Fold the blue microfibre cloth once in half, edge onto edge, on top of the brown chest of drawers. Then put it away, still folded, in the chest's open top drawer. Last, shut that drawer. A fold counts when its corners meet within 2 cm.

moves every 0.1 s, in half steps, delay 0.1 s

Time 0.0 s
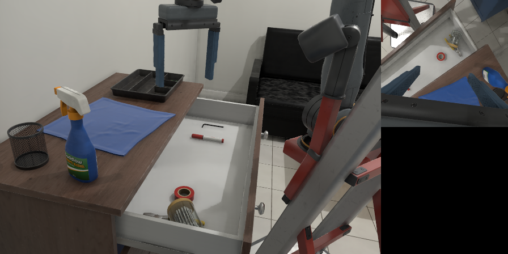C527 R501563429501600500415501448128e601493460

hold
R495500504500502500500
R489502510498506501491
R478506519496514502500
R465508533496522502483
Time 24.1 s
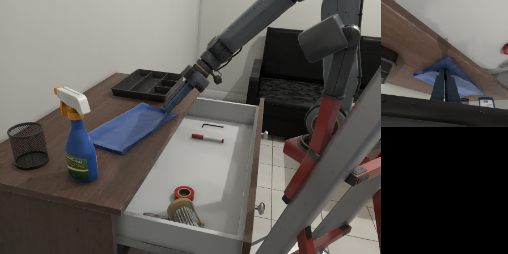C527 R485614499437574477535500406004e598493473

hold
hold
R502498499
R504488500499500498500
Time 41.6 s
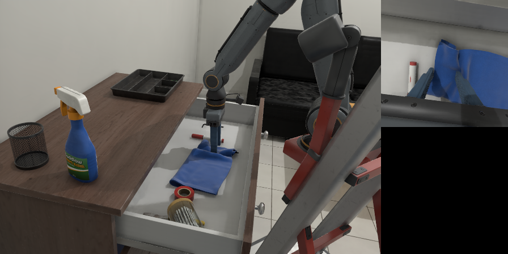C527 R533654503509600498475500403058e582498479

R500420500500500500503
R504402503499500498503
R508396507499500498493
R513394514
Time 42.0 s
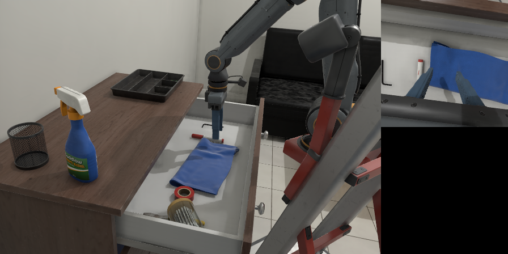C527 R534635504509600498475500403061e595494472

R517396516499500498486
R519404515
R518414514499500498485
R512436512
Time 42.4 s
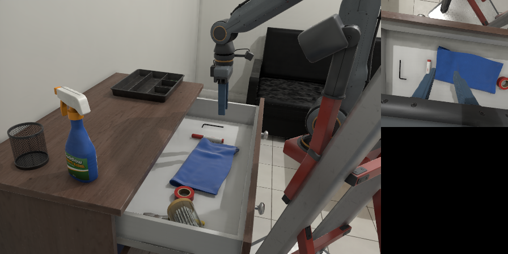C527 R537614507508600497475499403046e610492465

R507462510
R503484505
hold
hold
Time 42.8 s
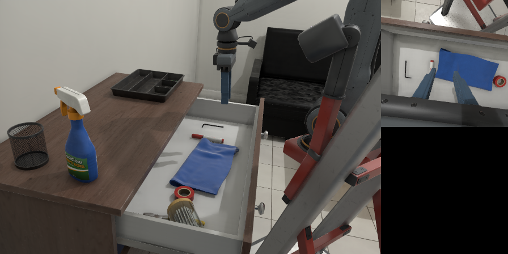C527 R539606509509600497475499403046e615492462

hold
R511502508503500501497
R527502518501500502488
R547502533501500502500
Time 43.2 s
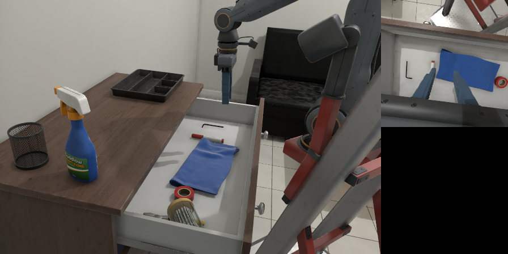C527 R540607510508600498475500403046e615492462

R566504548502500504477
R580506559503500505500
R584508563503500505489
R587506564504500503500
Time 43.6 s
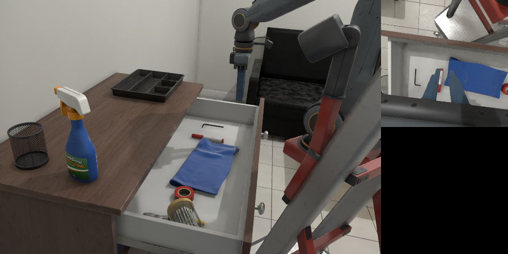C527 R555608521504600498475499403013e620492456

R590506565504500503488
R590508565504500503500
R592512562504500503500
R593522550
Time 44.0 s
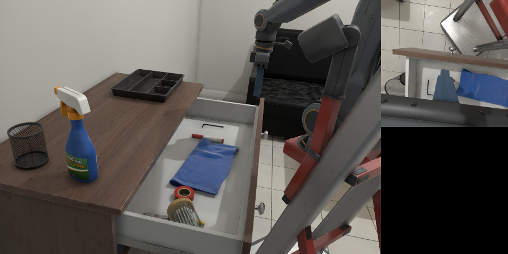C527 R574609534500600499475499403000e619493452

R593536535
R574552524
R552566515
R526576507
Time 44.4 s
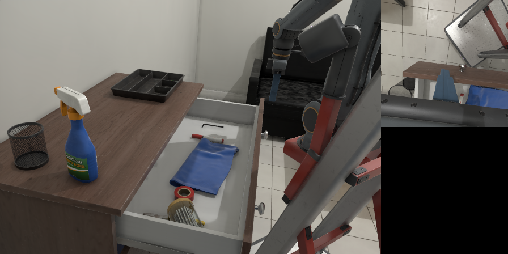C527 R591619541499600499475499403000e615492454

R505578502
R491564504
R485546505
R478526504
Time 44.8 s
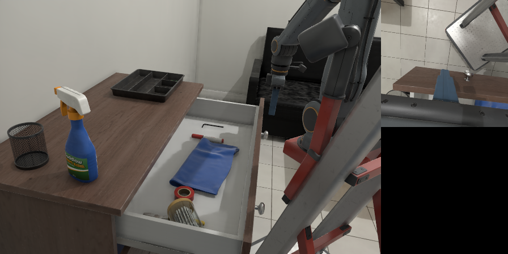C527 R592633542500600500475500403000e612492466

R471510505503500501500
R467502510502500504500
R461498510501500506500
R441498516503500512500
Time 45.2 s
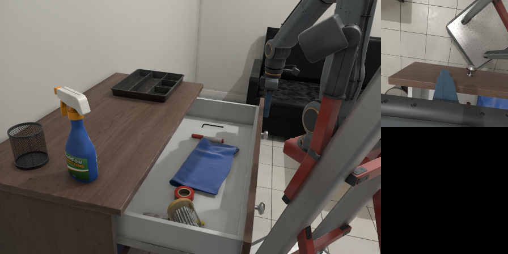C527 R586636544499600500475500403000e610492471

R414498524506500522500
R400498529506500526500
R398496528509500527500
R398496528507500523500
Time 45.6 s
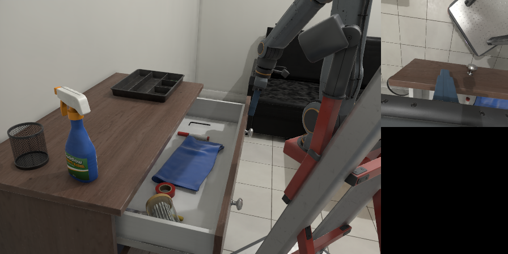C527 R569636548486599503475500403000e608493475

R402496528505500520500
R400496529505500520500
R400494529507500519500
R400494529506500517500
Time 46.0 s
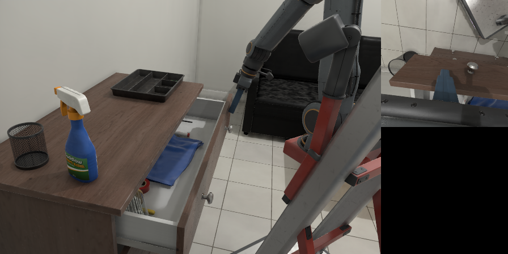C527 R549636553473596507475500403000e604494481

R401494530506500517500
R403494530504500518500
R409492529504500518500
R429492524504502513500
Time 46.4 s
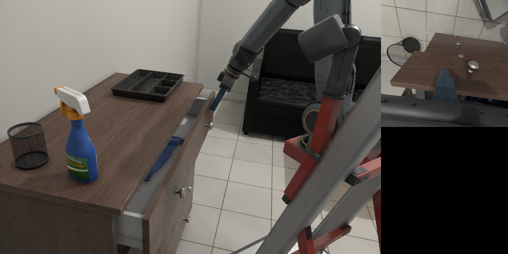C527 R529637558463592509476500403000e597496488

R451492517504502509500
R474494510
hold
R492494506502500504500
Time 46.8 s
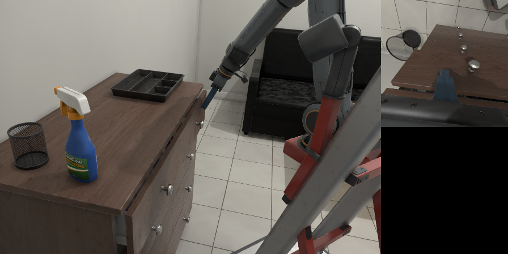C527 R521636560459591511475500403000e593497491

hold
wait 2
R487494506
R484494508
R480494510
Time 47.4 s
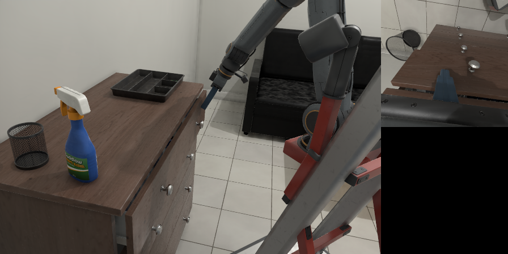C527 R521636560459591511475500403000e593498491

R480494510
R480494510
R480494510
R480494510
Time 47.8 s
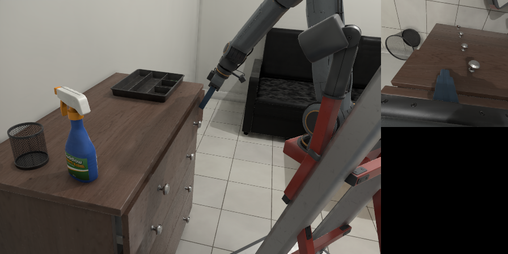C527 R519636561459591511475500403000e592498492

R480494510
R480494510
R480494510
R480494510
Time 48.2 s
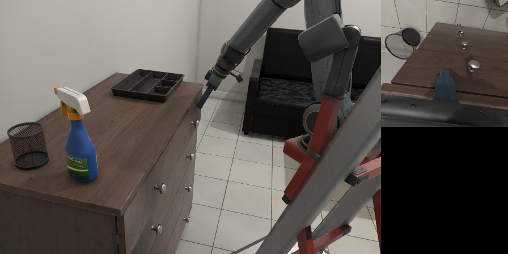C527 R516636561459591511475500403000e591499493

R482494509
R482494509
R480494510
R480494510
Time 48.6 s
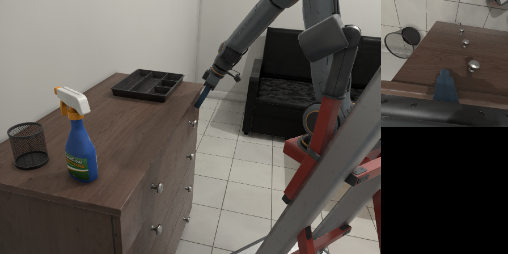C527 R514636562459591511475500403000e589499494

R500500500500500500500
hold
hold
hold
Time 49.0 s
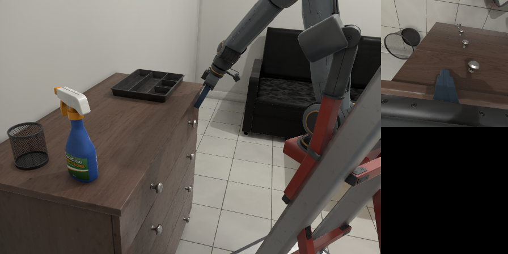C527 R514637562460591510475500403000e589499494

hold
hold
R508496498500500500514
R520490495500500500520
